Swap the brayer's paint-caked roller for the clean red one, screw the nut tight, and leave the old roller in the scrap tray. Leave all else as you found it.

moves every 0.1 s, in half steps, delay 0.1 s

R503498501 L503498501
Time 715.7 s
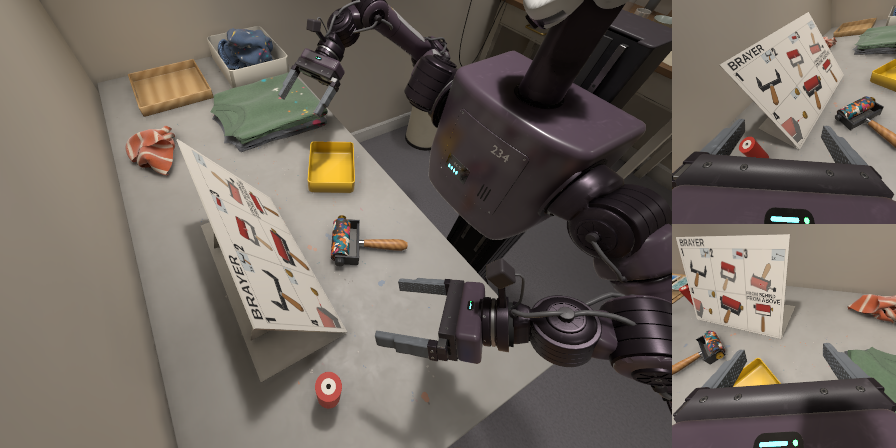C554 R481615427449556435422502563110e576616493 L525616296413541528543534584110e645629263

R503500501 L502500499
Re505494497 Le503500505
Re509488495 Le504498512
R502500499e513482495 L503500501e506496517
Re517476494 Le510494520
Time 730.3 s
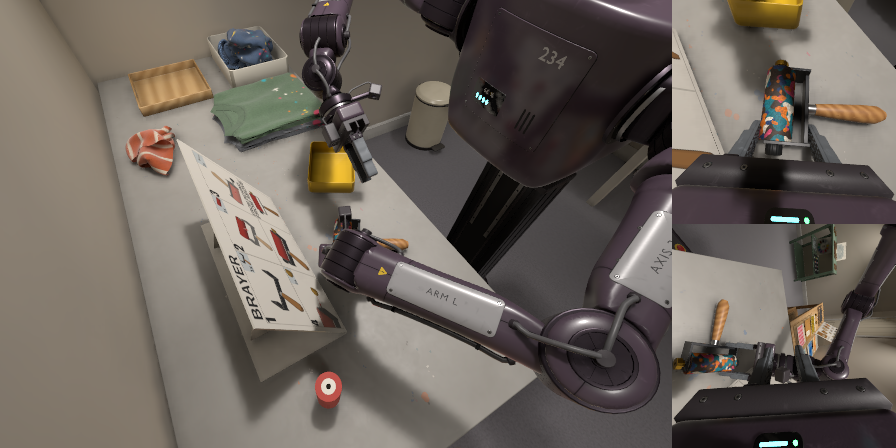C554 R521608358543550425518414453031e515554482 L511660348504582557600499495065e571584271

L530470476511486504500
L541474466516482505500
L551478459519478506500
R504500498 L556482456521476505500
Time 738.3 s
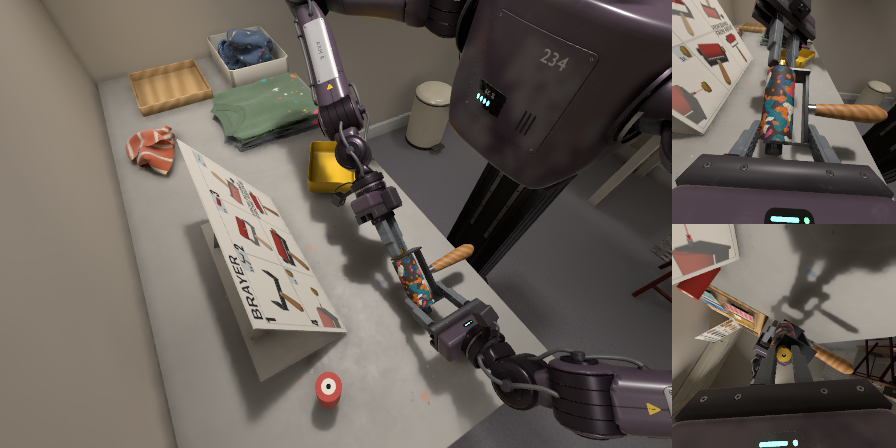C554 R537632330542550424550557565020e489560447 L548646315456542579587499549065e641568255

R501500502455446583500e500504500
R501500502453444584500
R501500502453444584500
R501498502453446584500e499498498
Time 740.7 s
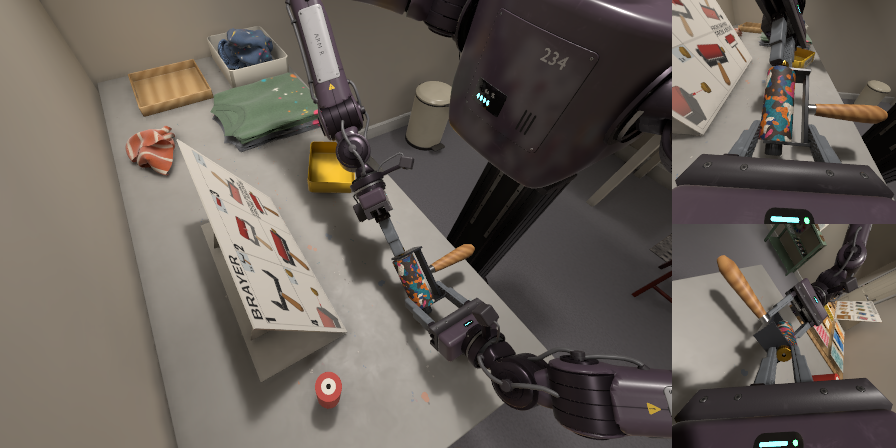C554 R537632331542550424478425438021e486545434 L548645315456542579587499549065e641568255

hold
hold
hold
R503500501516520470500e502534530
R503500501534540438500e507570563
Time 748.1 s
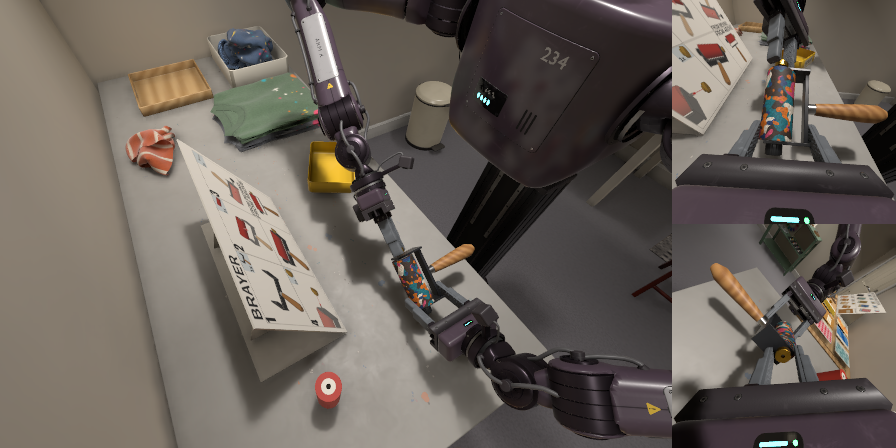C554 R537632330542550424470429436030e488555444 L548646315456542579587499549065e641568255

R502500504534540438500
R500500504543550425500
R499498503546554418500e505516509
R501498502547556416500
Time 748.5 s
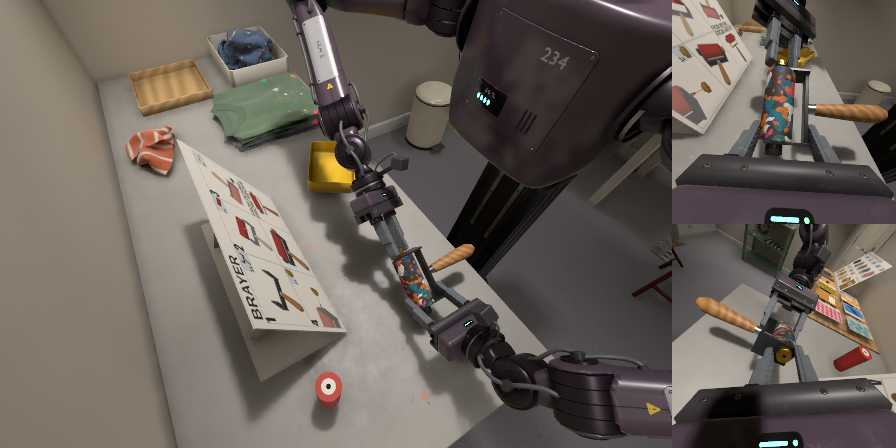C554 R537632331542550424426470439030e489559447 L548646315456542579587499549065e641568255

R501498502547554416500
R501498502545554417500e504512507
R501500502545556417500
R501500502547556416500
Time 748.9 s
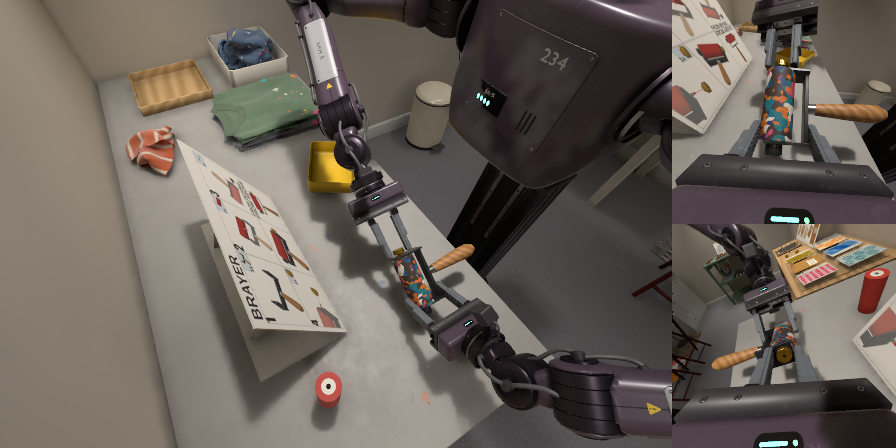C554 R537632331543549424410533471030e490562448 L548645315456542579587499549065e641568255

R502500504547556416500
R502498504547554416500e503508505
R501498502547554416500
R500498500548554418500
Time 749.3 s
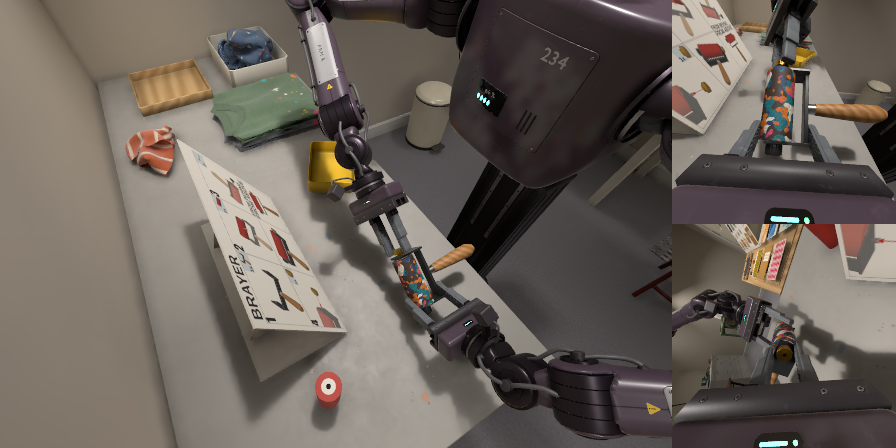C554 R537632331543549424457585531030e491565451 L548646316456542579587499549065e641568255

R501500502547556416500
R502500504547556416500
R502498504545554417500e504510504
R501498502545554417500
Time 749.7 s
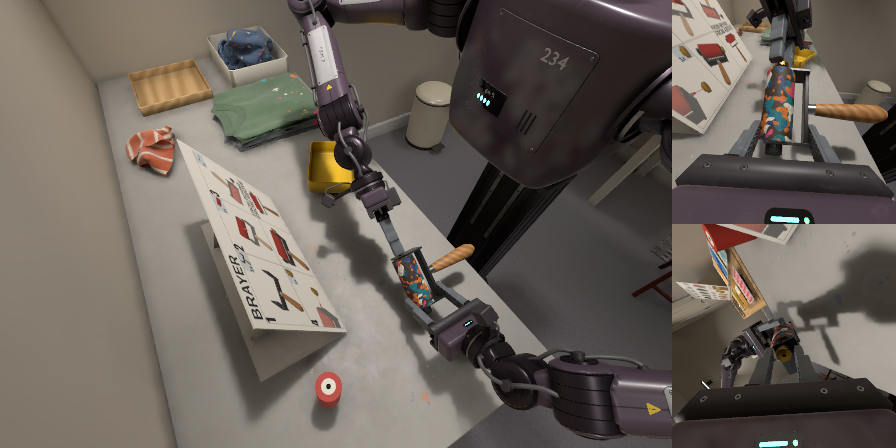C554 R537632331542549424532570564030e492569452 L548645315456542579587499549065e641568255

R501500502547554416500
R501500502547554416500
R501498502548556418500e503508501
R501498502548556418500
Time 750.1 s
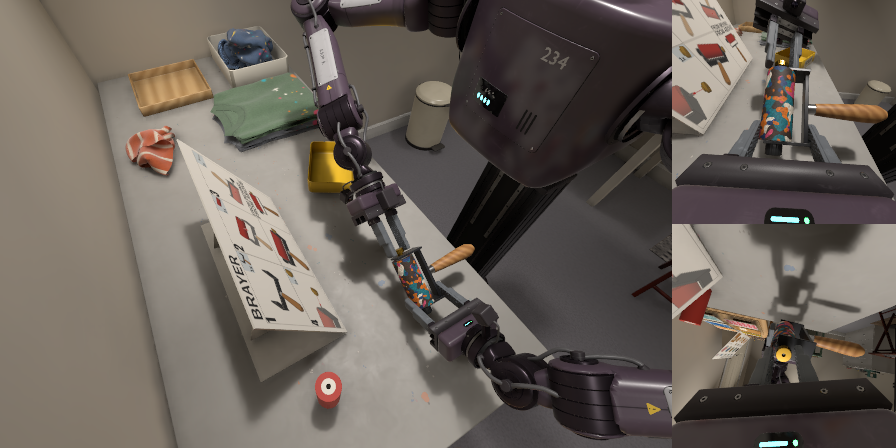C554 R537632331543549424581518557030e494571454 L548646315456542579587499549065e641568255

R503498501547554416500
R502500504547554416500
R502500504544554419500e504508503
R501498502537546432500
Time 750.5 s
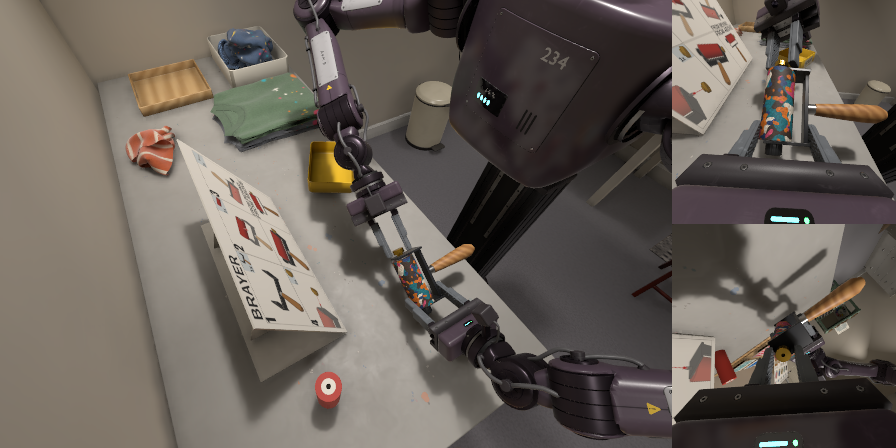C554 R537632331542550424581441506030e495574455 L548646315456542579587499549065e641568255

R501498502529534447471
R501498502516518470500
R501498502505506488500
hold
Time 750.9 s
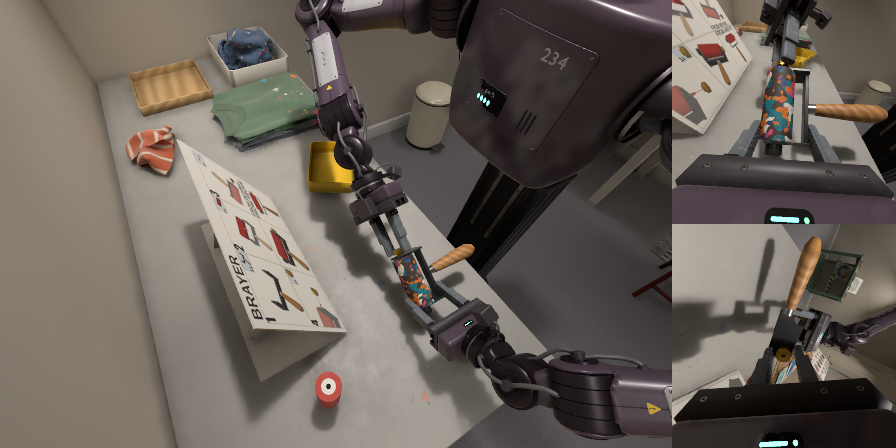C554 R536632331543550424556420479022e495575455 L548645315456542579587499549065e641568255

hold
hold
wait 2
R503498501481482530500
R503498501465462560500
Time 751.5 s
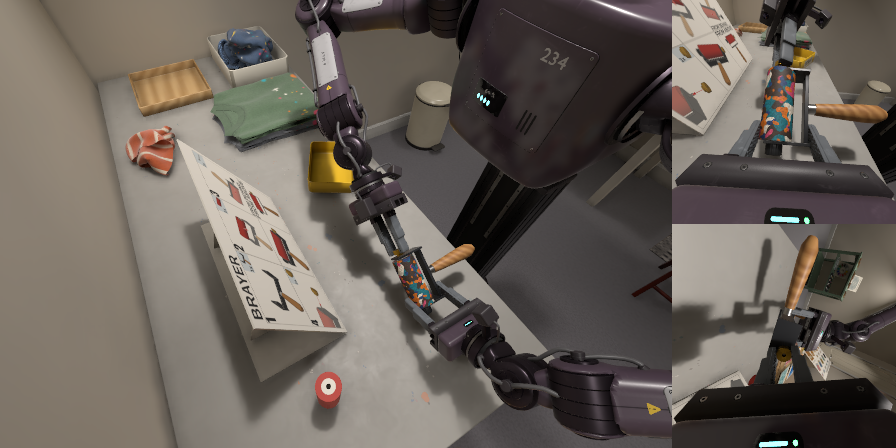C554 R536632331542550424558421481021e495575455 L548645315456542579587499549065e641568255

R503498501457452575500e492486493
R503500501456448581500
R501498502454446582500
R502500504454446582500
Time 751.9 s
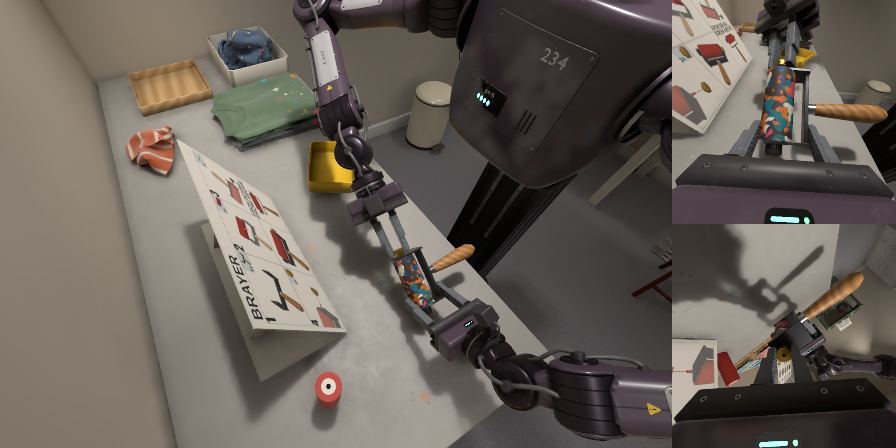C554 R537632330542549424590468529021e494572454 L548645315456542579587499549065e641568255

R502500504455446583500
R501498502455446583500e492484493
R501498502455446583500
R503500501453446584500
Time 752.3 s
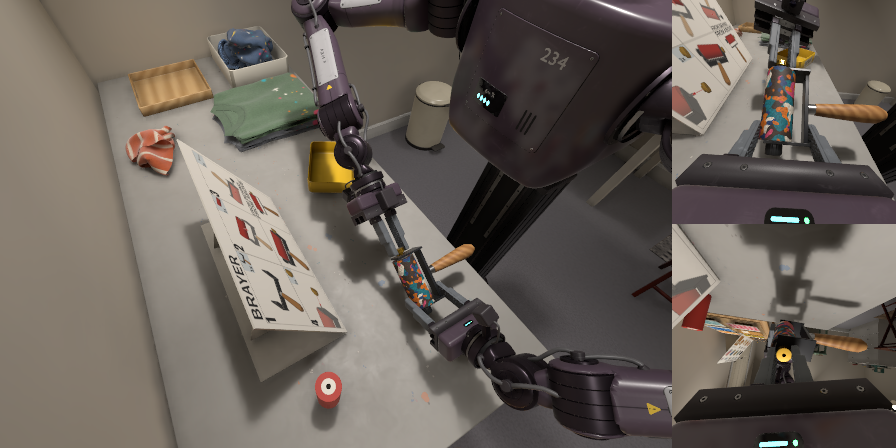C554 R537632331542549424568538563021e493570453 L548645315456542579587499549065e641568255

R503500501453446584500e493488490
R501498502454446582500
R501498502454446582500
R501498502454446582500e493484490
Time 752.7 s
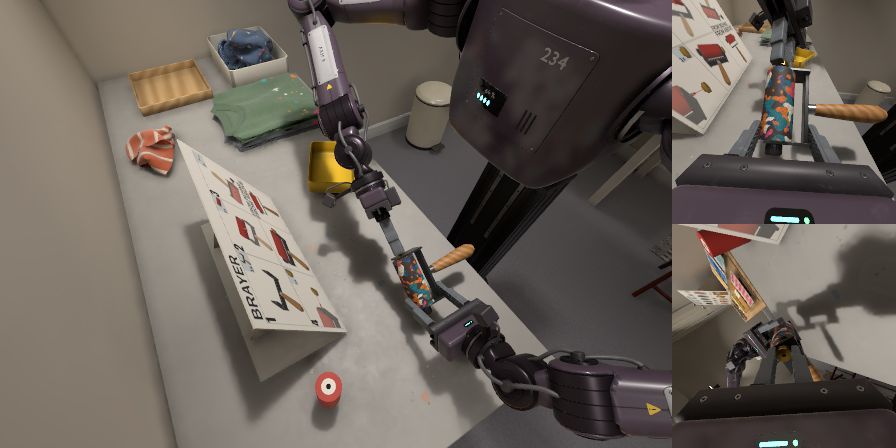C554 R536632331543549424502583555021e492567452 L548645315456542579587499549065e641568255

R501498502455446583500
R501498502453446584500
R504500503452446582500e494486492
R501498502454448582500
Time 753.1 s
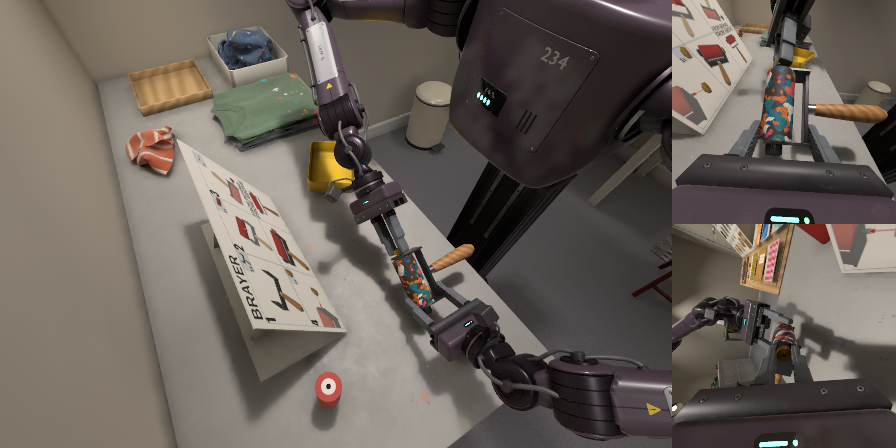C554 R537632331542550424441579518021e491565450 L548645315456542579587499549065e641568255

R501498502454448582500
R501498502453446584500e493480486
R501500502453446584500
R501498502455446583500
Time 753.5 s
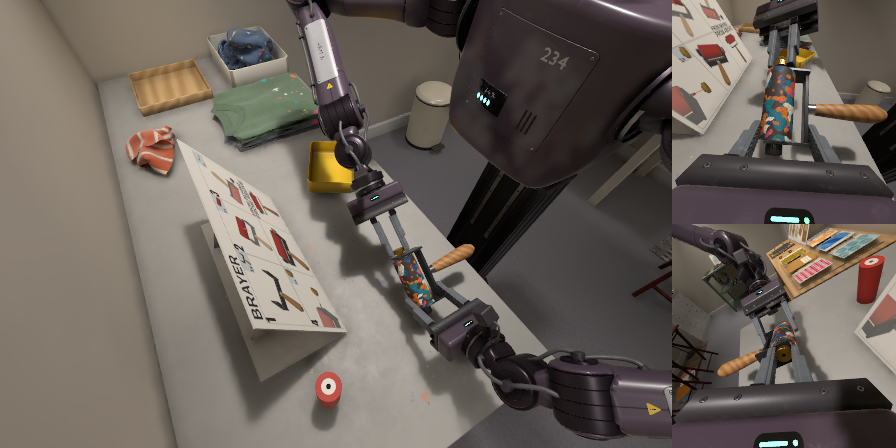C554 R537632331542549424410517461021e489560448 L548645315456542579587499549065e641568255

R501498502455446583500
R501498502456448581500
R501500502462456566500e495484485
R501500502470468551514
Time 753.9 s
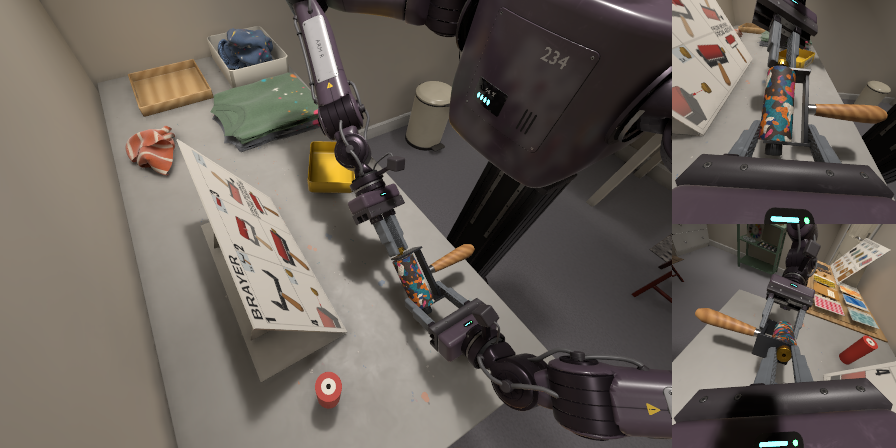C554 R537632331542549424442451435021e488557445 L548645315456542579587499549065e641568255

R501498502484482530509
R501498502495494512500
hold
R502500504500500500500
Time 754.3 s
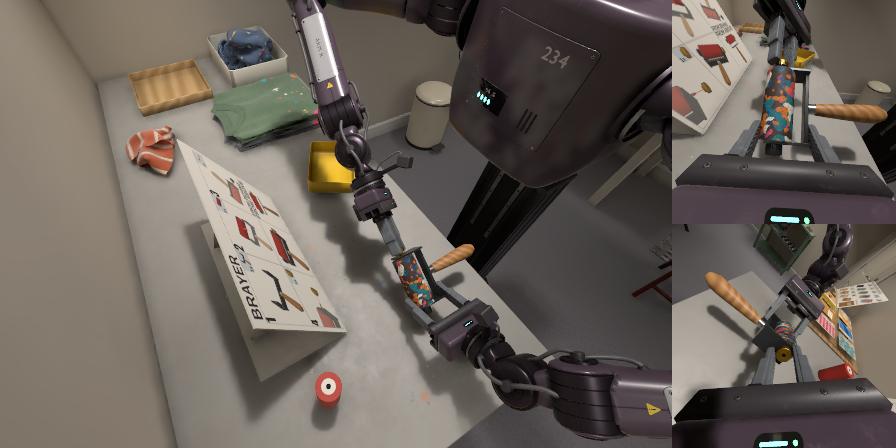C554 R536632331542549424461434436033e488556445 L548646315456542579587499549065e641568255

hold
hold
hold
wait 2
R501498502516518470500
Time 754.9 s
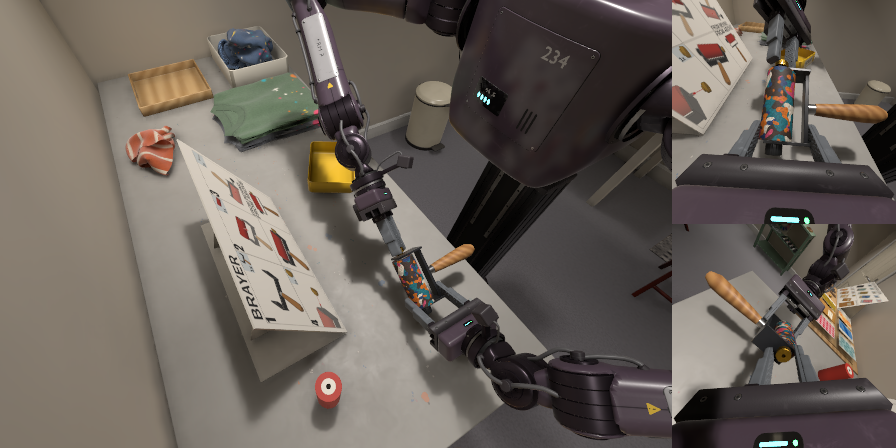C554 R537632331542549424461434436030e488556445 L548646315456542579587499549065e641568255

R503498501534538438500
R503500501541548426500
R501500502545552421500e504516507
R499498503546554418500
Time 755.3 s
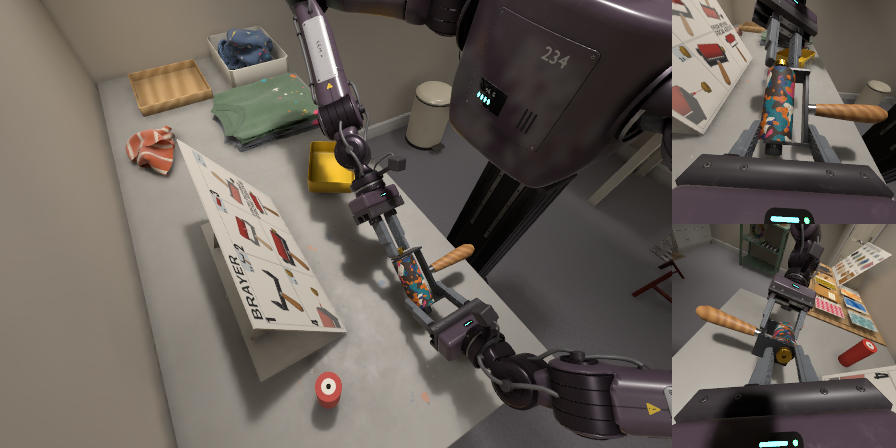C554 R537632331543549424422478442030e489559447 L548646315456542579587499549065e641568255

R502498504545554417500
R502498504545554417500e505516506
R501500502546554418500
R501498502548554418500
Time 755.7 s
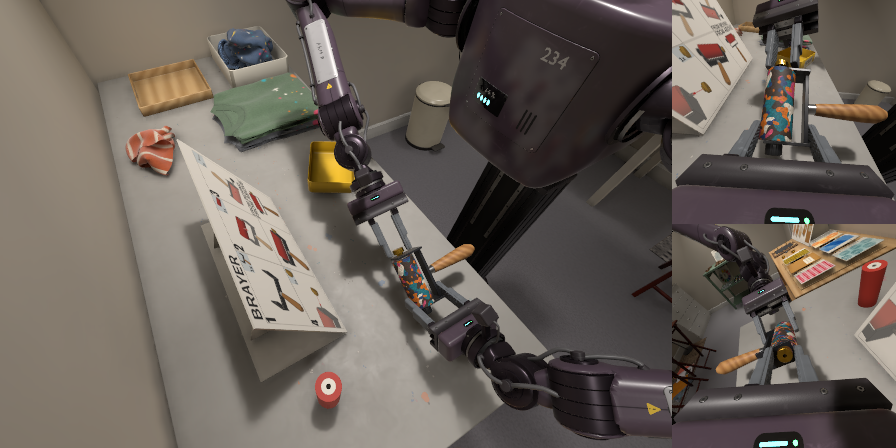C554 R536632331543549424414547482030e490563449 L548646316456542579587499549065e641568255

R501498502547554416500e504514504
R501498502545554417500
R501500502546554418500
R502500504546554418500e504512504
